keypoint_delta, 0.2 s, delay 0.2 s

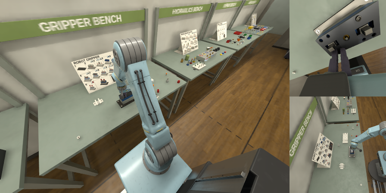R -168 569 538, 0 100 1, 94 0 34, 7. Base. Camera 665, 0 73 68, 100 0 0

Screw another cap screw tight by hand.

R498500499495500493505500505 B500500500
